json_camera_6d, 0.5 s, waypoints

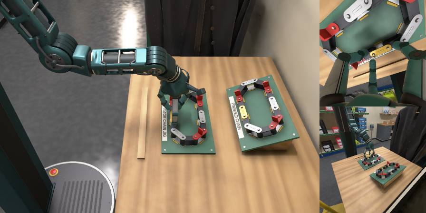R 48 7 977, 0 69 72, -86 36 -35, 51, tips 0 -21 153, 54 31 153, -17 10 153. Base. Camera 752, 1 -71 -70
{"arm": {"position": [0.048, 0.007, 0.977], "rotation": [0.507, 0.622, -0.597, -0.862, 0.365, -0.351], "gripper": 0.051, "thumb": [0.000, -0.021, 0.153], "index": [0.054, 0.031, 0.153], "middle": [-0.017, 0.010, 0.153]}, "base": [0.000, 0.000, 0.000]}

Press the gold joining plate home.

{"arm": {"position": [0.047, 0.001, 0.971], "rotation": [0.507, 0.622, -0.597, -0.862, 0.365, -0.352], "gripper": 0.051, "thumb": [0.000, -0.020, 0.153], "index": [0.054, 0.032, 0.153], "middle": [-0.016, 0.009, 0.153]}, "base": [0.000, 0.000, 0.000]}
